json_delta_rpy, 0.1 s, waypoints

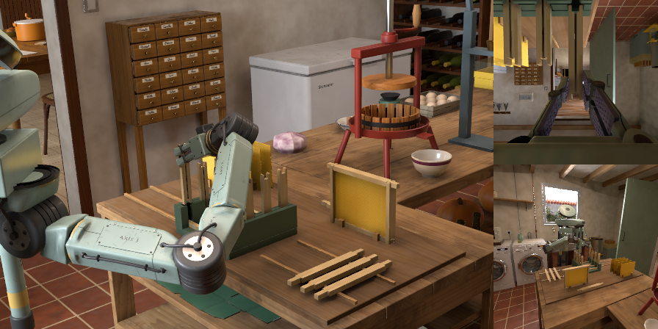R 479 399 1049, -61 67 -42, -74 -67 1, 23. Base. Camera 782 -1308 1583, -8 95 -31, 100 7 -5

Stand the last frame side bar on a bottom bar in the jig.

{"arm": {"position": {"x": -0.7, "y": -0.2, "z": -6.6}, "rotation": {"roll": 0.0, "pitch": 0.1, "yaw": -0.1}, "grip": 0.00}, "base": {"forward": 0.3, "left": -0.5, "turn_left": 0.0}}
